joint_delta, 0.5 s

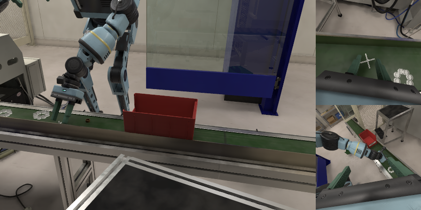R joints 63 40 -29 130 -106 72 -6, 450 -87 826, 23 77 -60, 92 -37 -12, 110. L joints 83 2 -97 36 -158 27 71, 640 65 428, 59 -13 -79, -20 -98 1, 42. Torso joints 283. Camera 1401 580 912, -88 -16 -44, -19 98 2

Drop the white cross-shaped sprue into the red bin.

R500500500499501500499500 L487451497393533445463500
